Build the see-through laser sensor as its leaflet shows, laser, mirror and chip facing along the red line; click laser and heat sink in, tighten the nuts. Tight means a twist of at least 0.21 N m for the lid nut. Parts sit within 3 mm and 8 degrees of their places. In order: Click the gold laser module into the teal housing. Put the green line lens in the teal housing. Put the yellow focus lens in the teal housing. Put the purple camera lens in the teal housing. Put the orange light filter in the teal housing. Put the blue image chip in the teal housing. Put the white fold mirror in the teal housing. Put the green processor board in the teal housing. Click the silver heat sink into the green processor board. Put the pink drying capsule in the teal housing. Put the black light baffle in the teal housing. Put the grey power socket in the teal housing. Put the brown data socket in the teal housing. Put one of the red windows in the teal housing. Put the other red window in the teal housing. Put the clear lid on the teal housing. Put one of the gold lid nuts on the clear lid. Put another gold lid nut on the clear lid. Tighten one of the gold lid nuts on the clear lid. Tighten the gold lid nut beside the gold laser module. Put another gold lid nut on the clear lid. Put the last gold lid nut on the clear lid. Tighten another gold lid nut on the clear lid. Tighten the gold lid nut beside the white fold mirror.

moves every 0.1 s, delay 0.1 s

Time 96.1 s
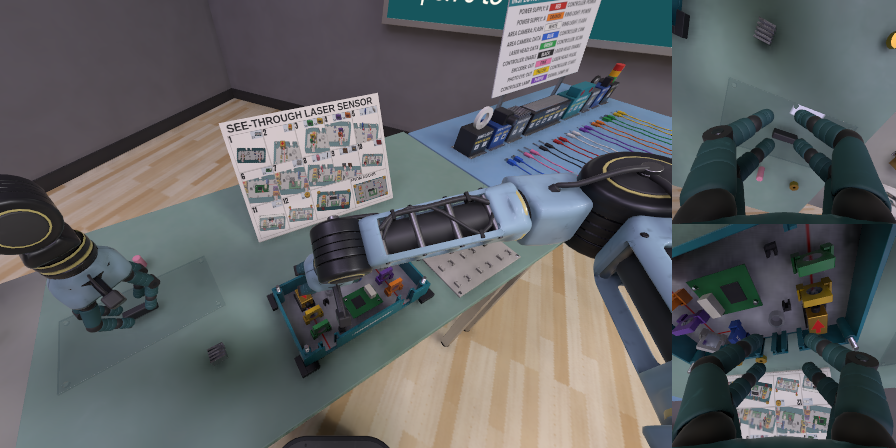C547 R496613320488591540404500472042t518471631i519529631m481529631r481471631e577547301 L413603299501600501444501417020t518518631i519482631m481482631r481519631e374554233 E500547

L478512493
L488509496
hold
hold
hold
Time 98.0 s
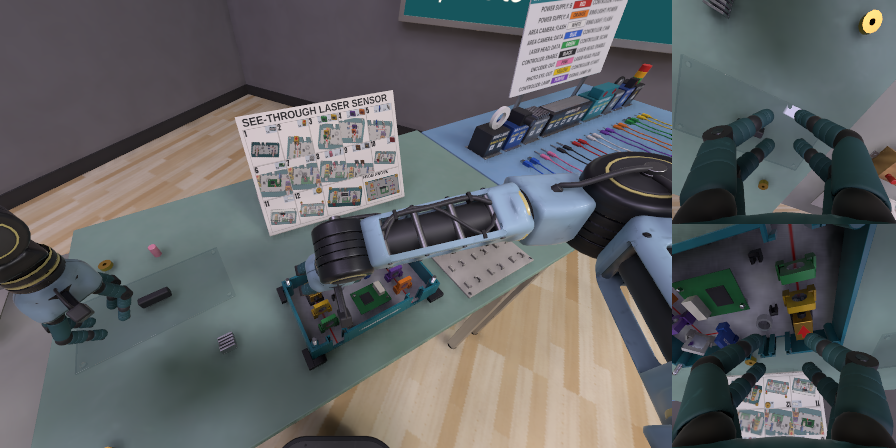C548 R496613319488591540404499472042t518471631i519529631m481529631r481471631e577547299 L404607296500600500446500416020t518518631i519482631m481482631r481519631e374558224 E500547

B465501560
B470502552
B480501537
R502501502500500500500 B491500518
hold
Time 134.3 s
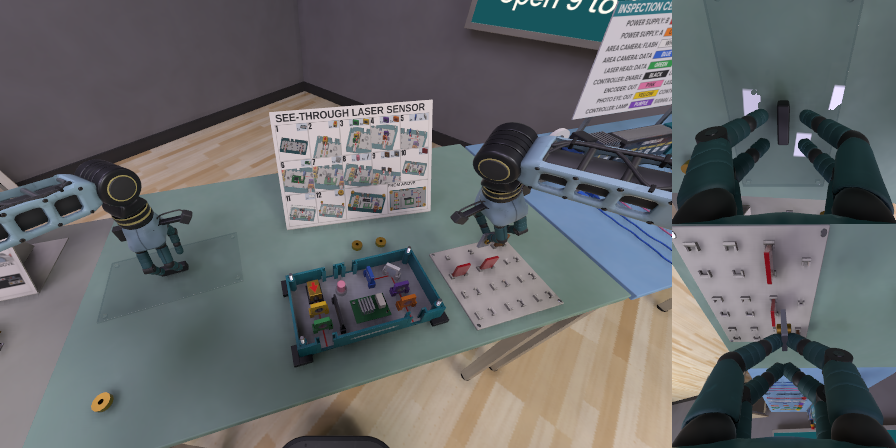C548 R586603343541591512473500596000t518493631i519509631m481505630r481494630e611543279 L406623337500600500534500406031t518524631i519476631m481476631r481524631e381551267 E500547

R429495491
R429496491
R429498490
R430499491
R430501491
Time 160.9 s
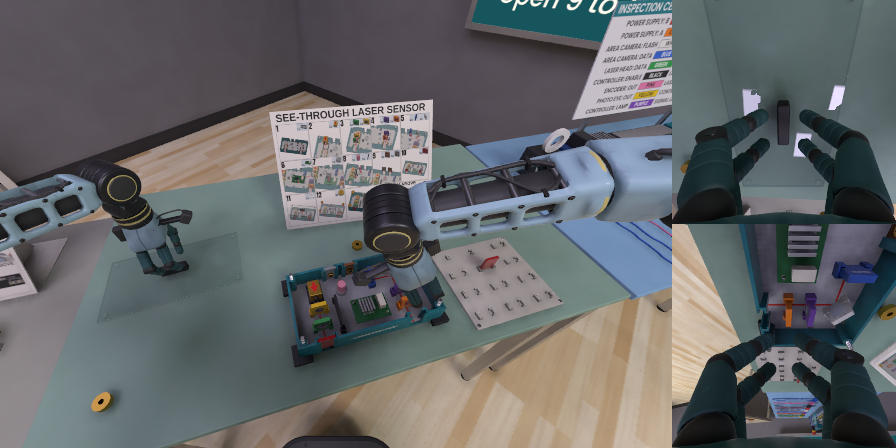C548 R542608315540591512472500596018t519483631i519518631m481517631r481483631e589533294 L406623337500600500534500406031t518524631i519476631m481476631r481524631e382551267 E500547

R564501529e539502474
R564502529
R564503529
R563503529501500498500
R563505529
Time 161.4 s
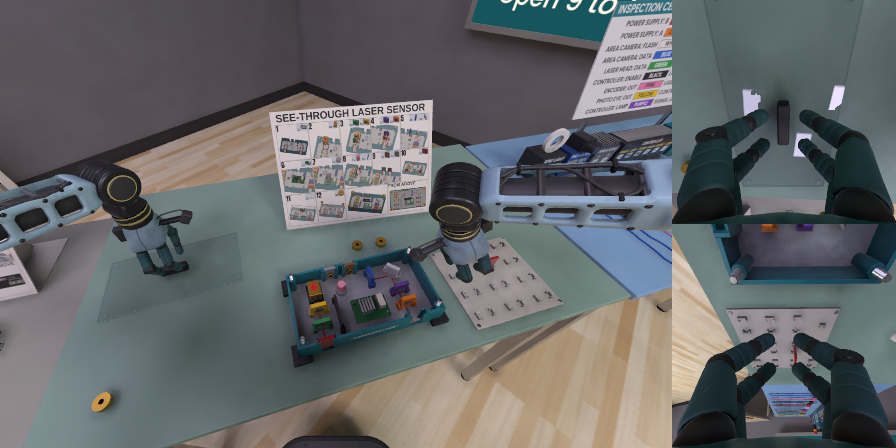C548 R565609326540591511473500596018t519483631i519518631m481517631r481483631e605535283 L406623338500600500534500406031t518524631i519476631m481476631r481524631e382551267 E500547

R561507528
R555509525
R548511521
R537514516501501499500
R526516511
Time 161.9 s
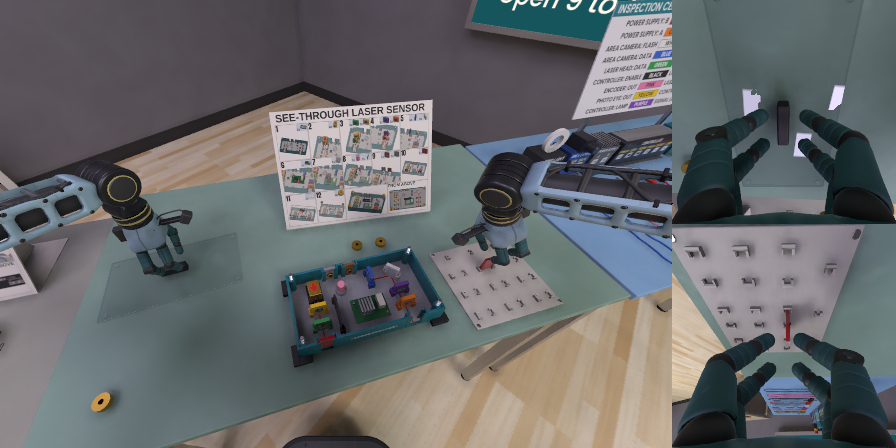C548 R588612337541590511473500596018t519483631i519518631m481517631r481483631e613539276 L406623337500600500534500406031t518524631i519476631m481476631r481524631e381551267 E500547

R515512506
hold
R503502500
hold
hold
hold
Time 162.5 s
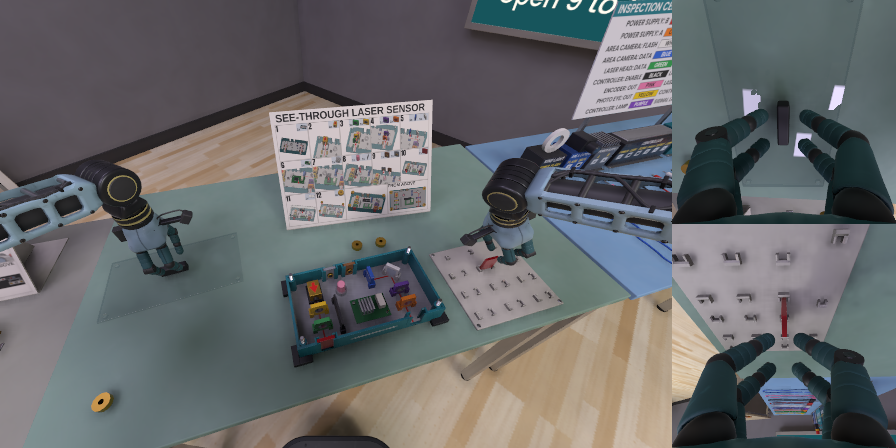C547 R595616341542590512474500597018t519483631i519518631m481517631r481483631e614541275 L406623337500600500534500406031t518524631i519476631m481476631r481524631e381551267 E500547

R500507499
R500513500500499500500t500505500i500494499m500496500r500505500
R500516500
R500514500t500505500i500494500m500496500r500505500
Rt500505500i500495500m500496500r500505500
R500504499t500505500i500496500m500496500r500505500
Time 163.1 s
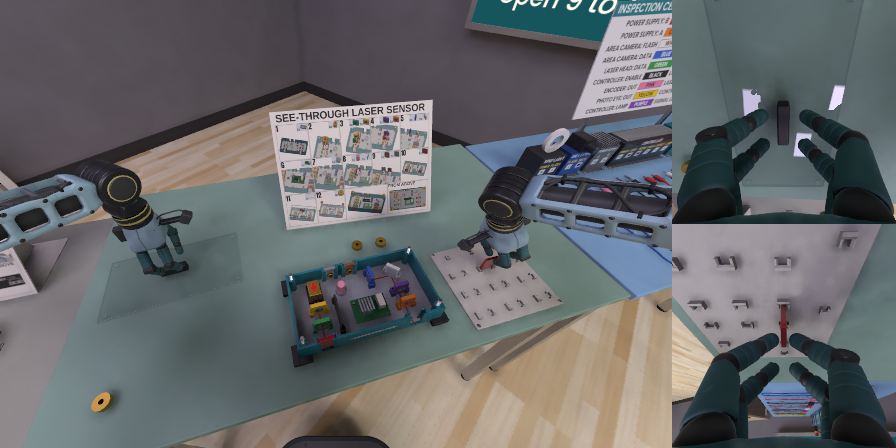C548 R595621341542590512473500596008t519488631i519513631m481513631r481487631e613543276 L406623337500600500534500406031t518524631i519476631m481476631r481524631e381551267 E500547

Rt500505500i500495500m500496500r500505500
Rt500499500i500499500m500496500r500505500
Ri500500499m500496500r500504500
Rt500499499i500500499m500496500
Rt500504498i500495498m500497498r500504498
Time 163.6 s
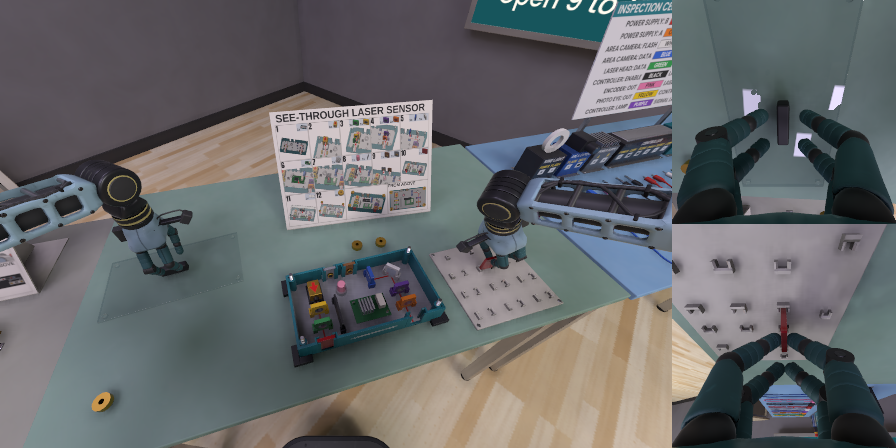C547 R595622341542590512473500596004t519490632i519510631m481508631r481494631e613543277 L406623338500600500534500406031t518524631i519476631m481476631r481524631e381551267 E500547

R500499499t500509496i500487495m500490495r500511494
R500495499t500514494i500480490m500483490r500518489
R500492499t500514494i500479490m500481490r500520489
R500492499i500479489r500519489
hold
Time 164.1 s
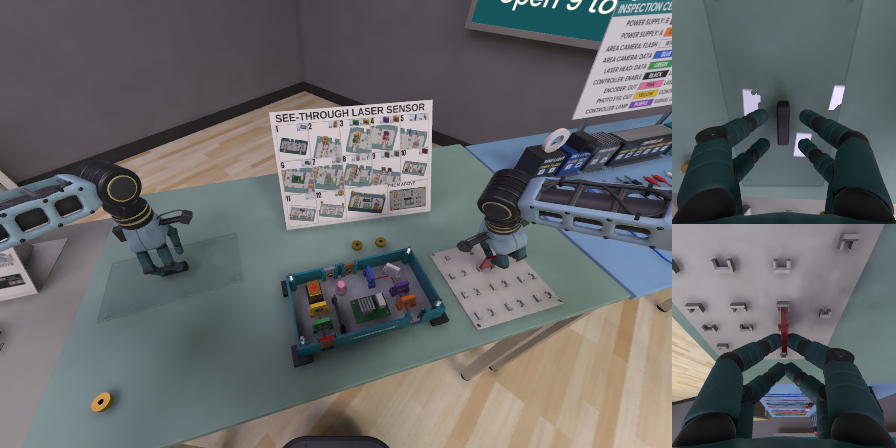C548 R595621341542590512473500596000t519492630i519509631m481506630r481496630e614543276 L406623337500600500534500406031t518524631i519476631m481476631r481524631e381551267 E500547

hold
hold
hold
R494489495
R487478489
R475468482
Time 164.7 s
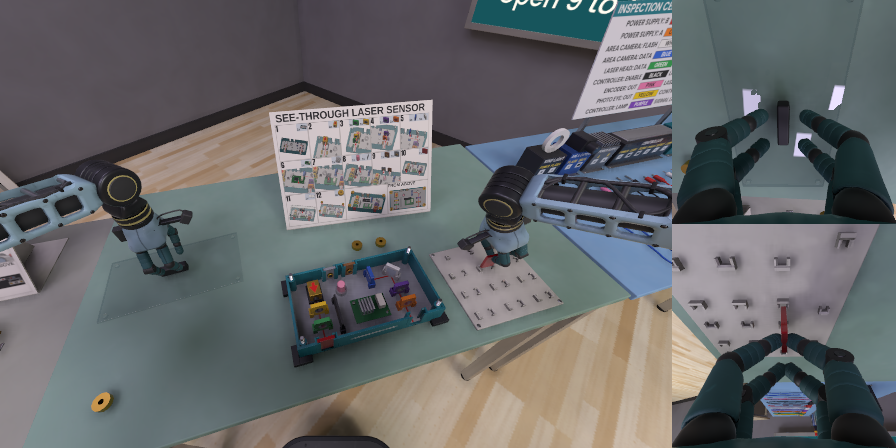C548 R594619341542590512473500596000t519492630i519509631m481506630r481496630e614542276 L406623337500600500534500406031t518524631i519476631m481476631r481524631e381551266 E500547

R466465475
R457466471
R452468467499500500500
R449472465
R447475464e483484515
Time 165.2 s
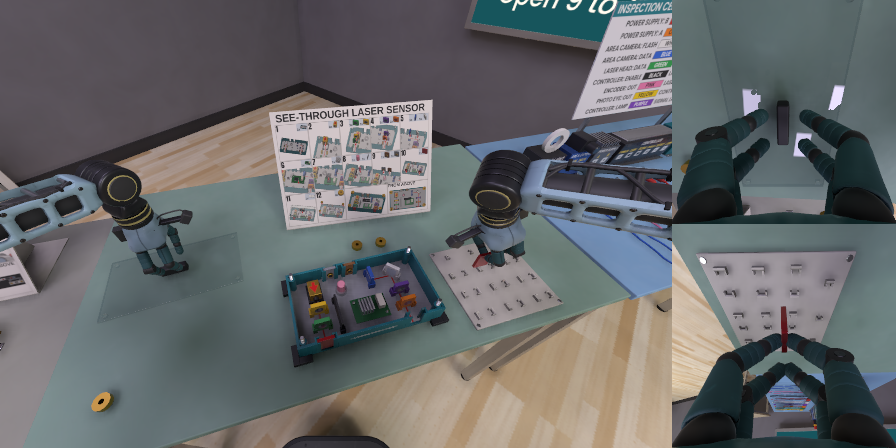C547 R581606332542590513473499596000t519492630i519509631m481506630r481496630e613538275 L406623338500600500534500406031t518524631i519476631m481476631r481524631e381551267 E500547

R446480463499500501500e478483518
R445485462
R445494462
R447504464
R456515469499500501500
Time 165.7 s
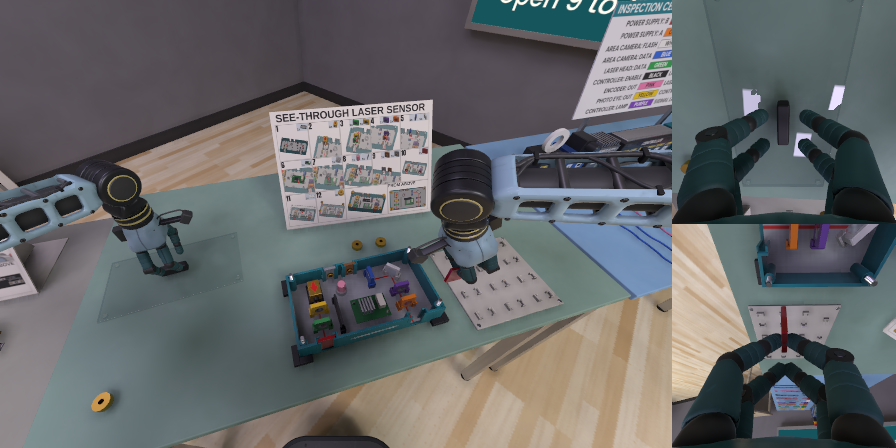C547 R559598317541590513473499596000t519492630i519509631m481506630r481496630e605532282 L406623338500600500534500406031t518524631i519476631m481476631r481524631e382551267 E500547

R467524476
R479529484500500501500
R489528490502500502500
R495520494e493506506
hold
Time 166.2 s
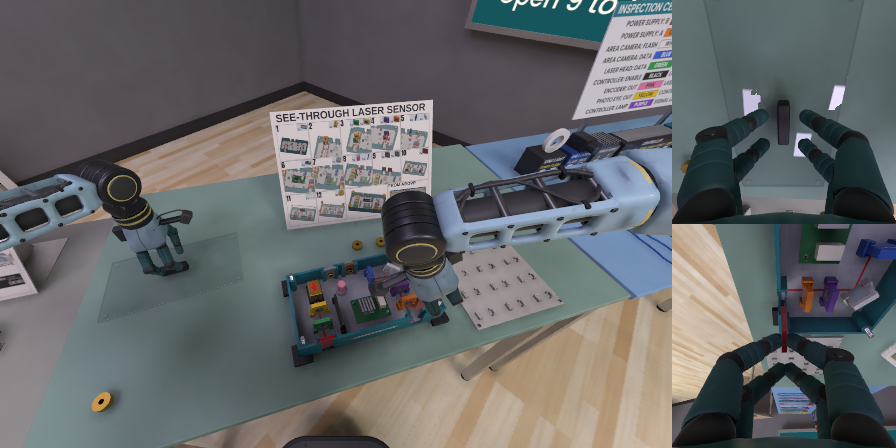C548 R545607308541590513473499596000t519492630i519509631m481506630r481496630e595534291 L406623338500600500534500406031t518524631i519476631m481476631r481524631e382551267 E500547

R500503498
hold
hold
hold
R501502499501499500500
R501504499501498500500
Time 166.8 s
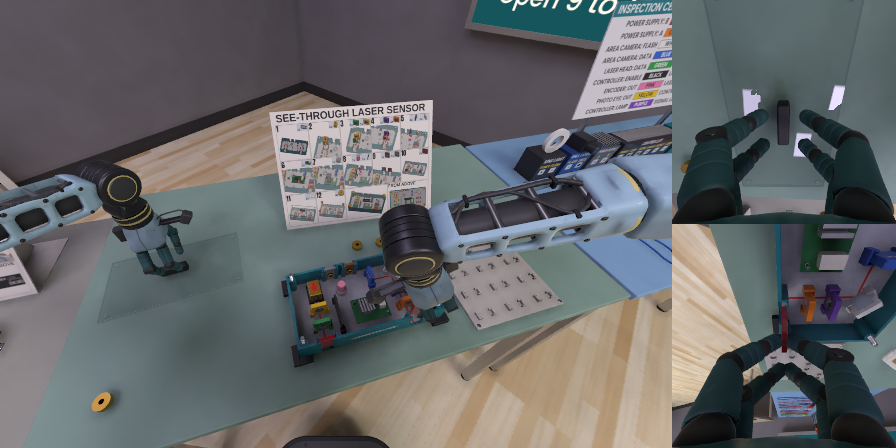C548 R545610308540591514472497596000t519492630i519509631m481506630r481496630e594535291 L406623338500600500534500406031t518524631i519476631m481476631r481524631e382551267 E500547

R501508499
R501509500
R501508499
hold
hold
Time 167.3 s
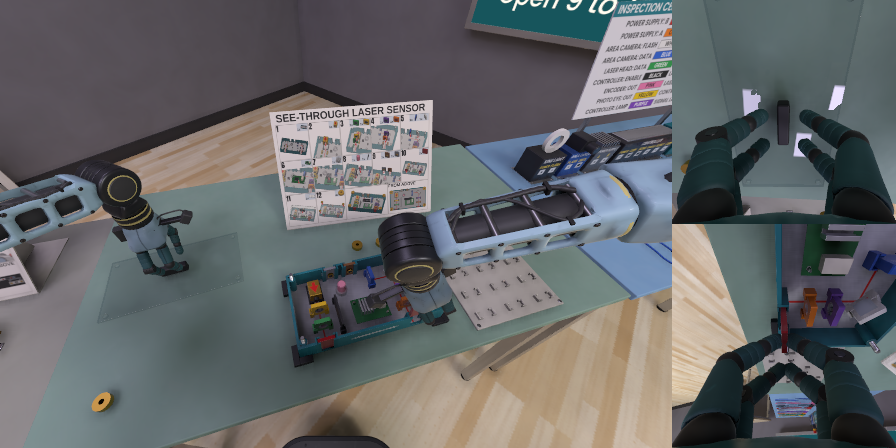C547 R545613308540590515471497596000t519492630i519509631m481506630r481496630e594536292 L406623338500600500534500406031t518524631i519476631m481476631r481524631e382551267 E500547

R501500499
hold
hold
R501510499t500516492i500474484m500477486r500523485 L498502498
R501519499t500517491i500472483m500476485r500525484 L496506498
R501524499m500475485 L496512498
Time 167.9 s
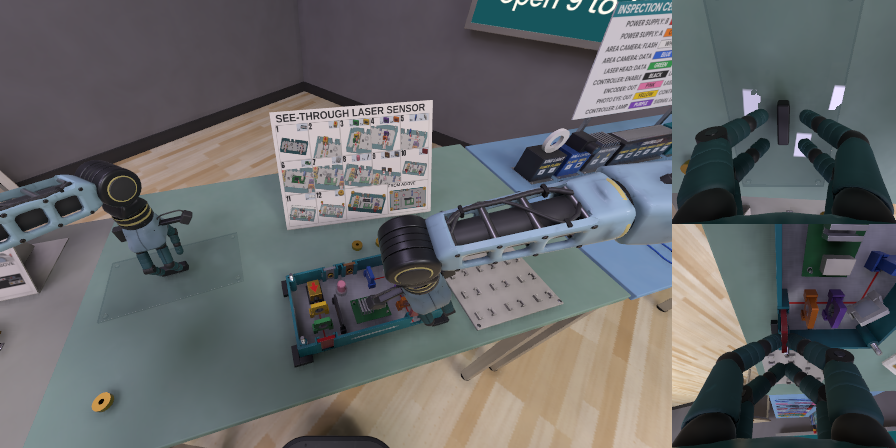C547 R545615308540590515471497596000t519492630i519508631m481506630r481496630e594536292 L405624337500600500534500406031t518524631i519476631m481476631r481524631e382551267 E500547

R500521499 L498516498t500493500i500506500m500506500r500494500
R501515499 L500516498t500495500i500504500m500504500r500496500
R501509499t500513494i500478488m500481489r500519489 L500512499t500493498i500510498m500509498r500491498
Rt500505498i500492497m500493497r500507497 L501507499t500495500i500504500m500504500r500496500
Rt500499500i500501500m500501500r500499500 L501503499t500495500i500504500m500504500r500496500
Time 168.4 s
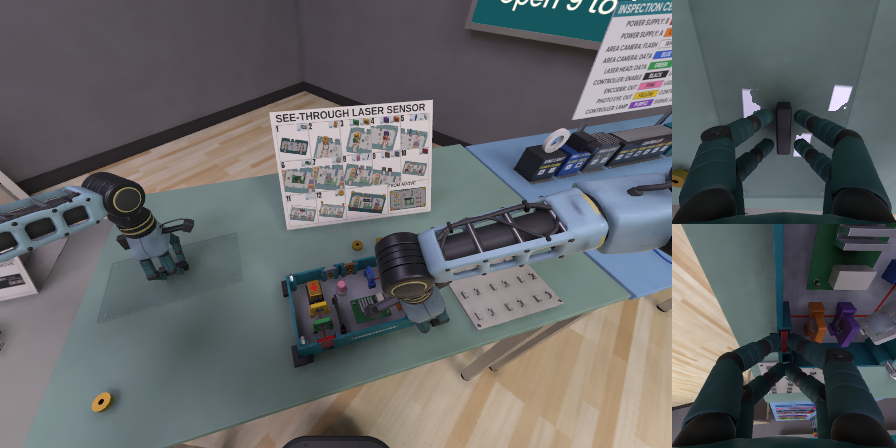C548 R545622308540590515471497596000t519492630i519508631m481506630r481496630e593541294 L404630337500600500534500406018t518517631i519483630m481482630r481518630e382553267 E500547

R501499499t500497500i500503500m500503500r500497500 Li500503501m500503501r500497501
R501497499t500495500i500504500m500505500r500496500 Lt501500500i500504501m500503501r500497501
R500487499 Lt500497499i500504499m500503499r500497499
R500479499t500498500r500495500 L501499499t500489495i500514493m500514494r500487494
R500480499t500499500m500503500r500495500 L501496499t500483492i500524487m500523488r500477488
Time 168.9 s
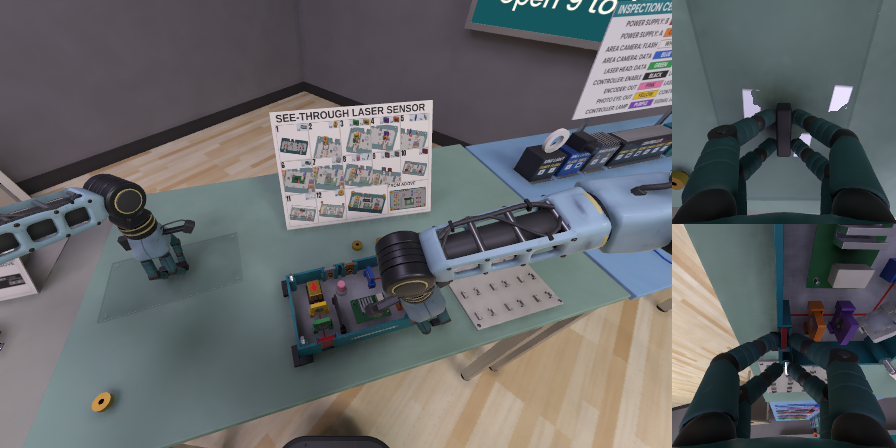C548 R545620308540591515471497596010t519487631i519513631m481511630r481491631e593540294 L404630337500600500534500406012t518514631i519485631m481485631r481515631e382553267 E500547

R501487498i500501500r500495500 L501492499t500481491i500526485m500526486r500475486
Rm500502501 L501491499i500526486r500476487
Ri500501500
Lt500483492
Rt500499500 L501497499
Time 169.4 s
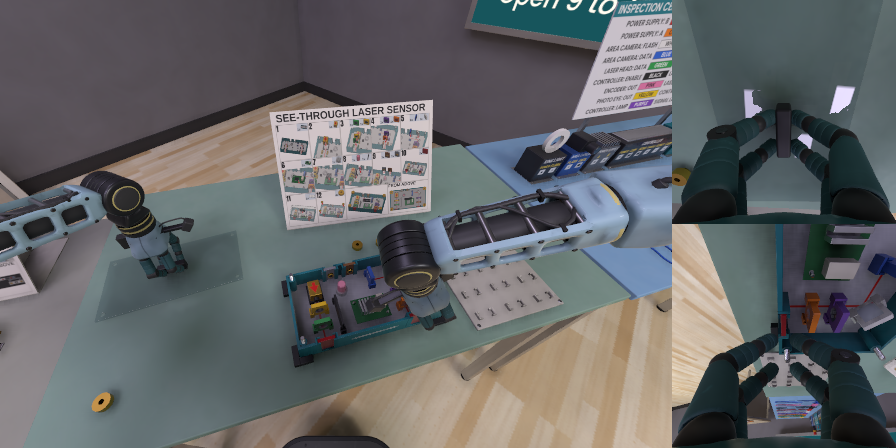C548 R545616307540591515471497596011t519486631i519514631m481514631r481486631e594538292 L405629337500600500534500406010t518512630i519486630m481487630r481513630e382553267 E500547

hold
R501500499
hold
hold
R502501499
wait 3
R509490498498500501500e508494493 L504484498
R518481496496501502500e520490484 L510471497
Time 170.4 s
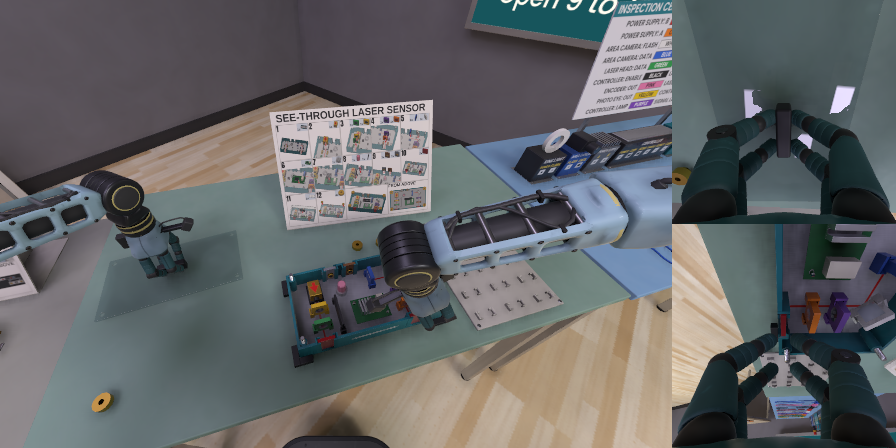C548 R545616308540590515471497596013t519485631i519514631m481514631r481486631e594538292 L405628337500600500534500406010t518512630i519486630m481487630r481513630e382552267 E500547

R533474493495503506500 L524460495
R545474489496504509500 L538458492
R555477488496505513500 L552463490500501500500
R561481487496506515500 L561469489e510487516
R564485487496507516500 L565477488500502500500
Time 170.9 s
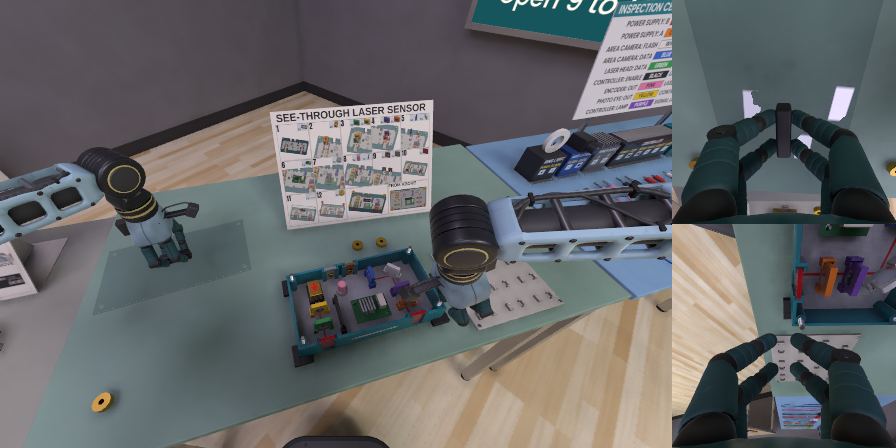C548 R558607305532594509474499597013t519485631i519514631m481514631r481486631e611536278 L415615335500600500534500406010t518512630i519486630m481487630r481513630e382549266 E500547

R564489486496507517500 L568481487
R564493485497507516500 L569486487499502500500
R562496485497506515500 L569487487
R556500487498505512500 L569490487500502499500
R548504489498504509500 L569491487500502499500e531492532
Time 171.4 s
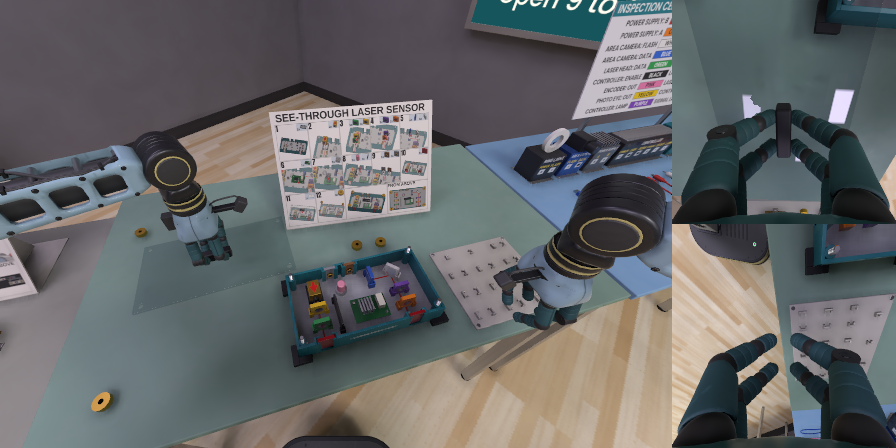C547 R582603300508600502483499599013t519485631i519514631m481514631r481486631e628551241 L441608331499600500531500405010t518512630i519486630m481487630r481513630e388545277 E500547

R536510491 L569493487500502499500i500526485r500477488e536492533
R526514493499502502500e497513481 L569493487500502499500e541491533
R514511496 L569495487500502499500e544492531
R506506498 L569496487500502499500
R502502498 L568497487
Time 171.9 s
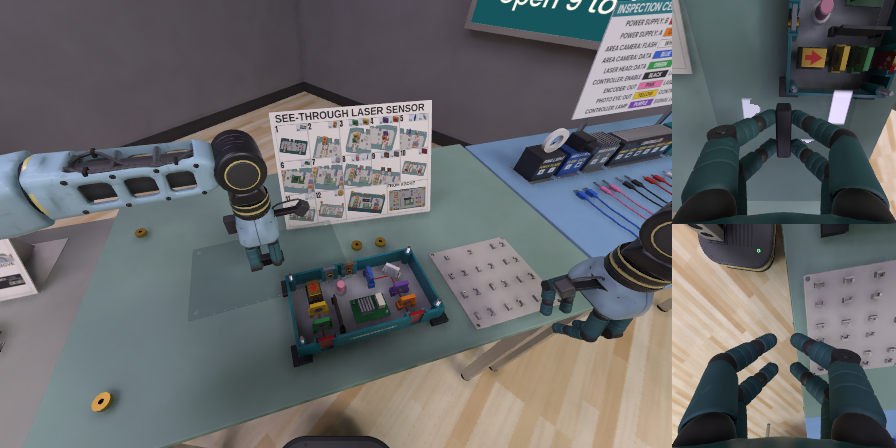C547 R597607297499600500487500599013t519485631i519514631m481514631r481486631e628559227 L470605326499600500529500404010t518512630i519487630m481487630r481513630e403542290 E500547

L568499486500502499500
L568501486
L566504487
L560507488e553502512
L551510490501501499500
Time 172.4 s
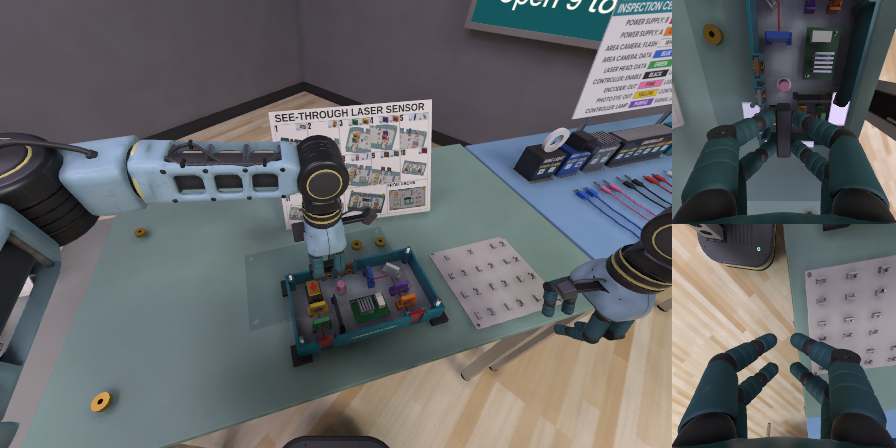C547 R597607297500600500487500599013t519485631i519514631m481514631r481486631e627560227 L498605321499600500527500404009t518512630i519487630m481487630r481513630e425542300 E500547

R498499499 L538513492
L527515494
L515512496
L506507498
hold
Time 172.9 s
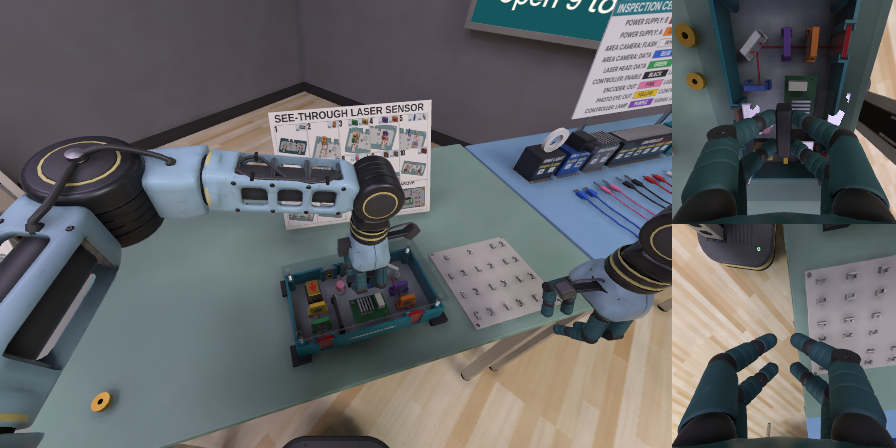C547 R597607297500600500487500599013t519485631i519514631m481514631r481486631e627559227 L513610319499600500526500403009t518512630i519487630m481487630r481513630e440545303 E500547

hold
hold
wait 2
R498499499 L498499499
R497498499 L497499499
hold
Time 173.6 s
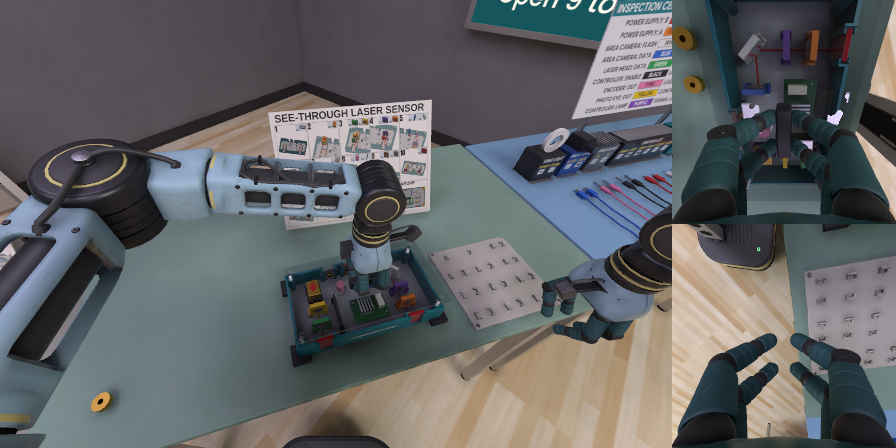C547 R597607297500600500487500599013t519485631i519514631m481514631r481486631e627559227 L514612318500600500526500403009t518512630i519487630m481487630r481513630e440545303 E500547

hold
hold
Li501527485m501525486r501478489
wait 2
L499500498
L498502498
L498505498
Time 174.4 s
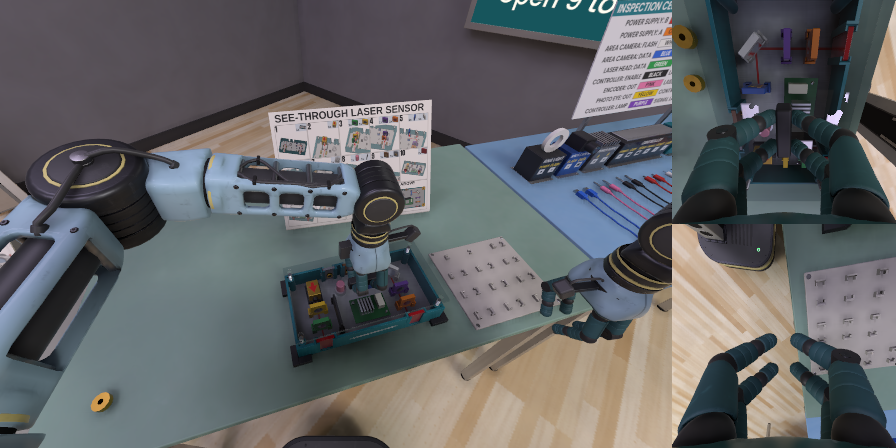C547 R597607297500600500487500599013t519485631i519514631m481514631r481486631e627559227 L514612318500600500526500403009t518512630i519487630m481487630r481513630e440545303 E500547

L499507499
L499506499
hold
hold
L499499499501500500500
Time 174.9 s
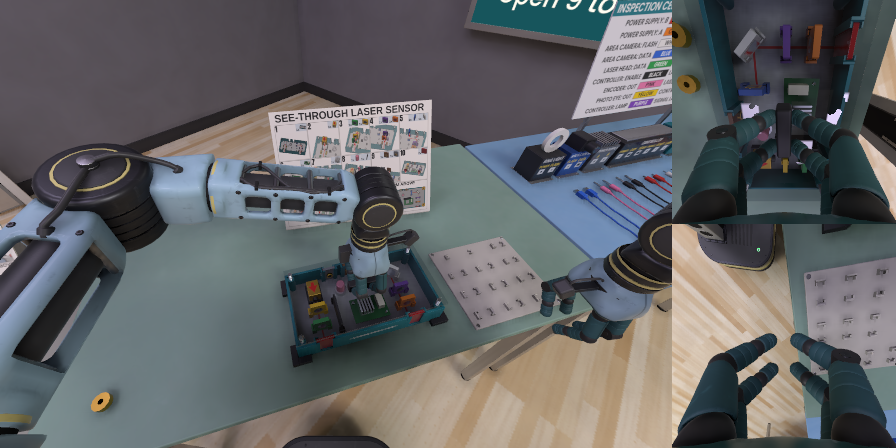C547 R597607297500600500487500599013t519485631i519514631m481514631r481486631e627559227 L514615318500600500526500403009t518512630i519487630m481487630r481513630e440546303 E500547

hold
hold
L499504499
L499509499
L499510499
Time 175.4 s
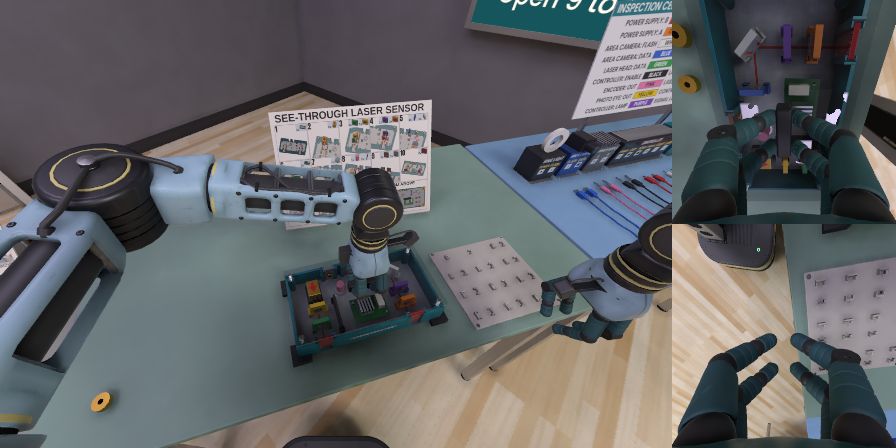C547 R597607297500600500487500599013t519485631i519514631m481514631r481486631e627559227 L514615318500600501526501403009t518512630i519487630m481487630r481513630e440546303 E500547

R498498500t500494501i500507500m500507500r500493501 L499508499t500487495i501521489m501520490r501483492
R492491506500499499500t500487501i500514500m500514500r500486501 Lt500496498i500507497m500507497r500494498
R483483515500498499500t500488500 L499500498t500501500i500499500m500499500r500501500
R470481527501495497500r500492500 Lt500503500i500497500m500497500r500503500
R460483538501492495500 L499497499t500505500i500496500m500495500r500505500
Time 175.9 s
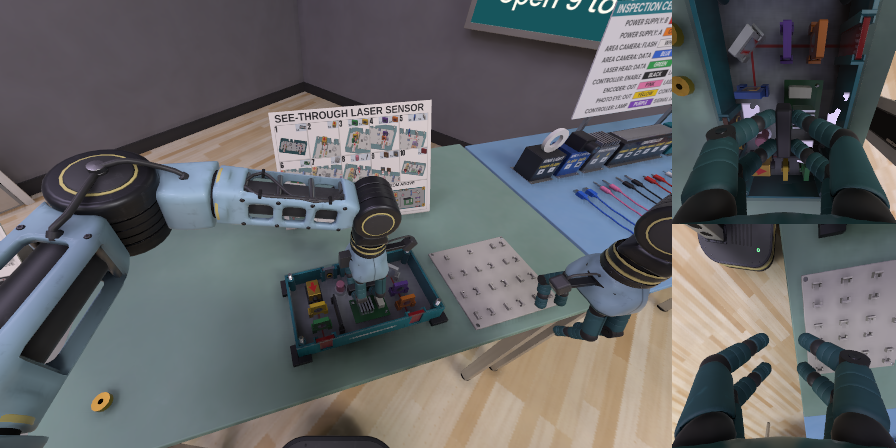C547 R595606298500600500487500599030t519477632i519523631m481523632r481478631e628557230 L514618319500600501526501403011t518513630i519486630m481486630r481514630e440548303 E500547

R453489545502488493500 L498487499t500507500i500494500m500493500r500507500
R449494548502486492500 L497477499t500507500i500494500m500493500r500507500
R447498549503484491500 L488472494499499500500t500509501i500491501m500491501r500509501
R446501549504484491500e463468572 L476474488499497501500r500507501
R446503549505483491500e456473567 L460482481498491502500t500505500i500495500e465485495
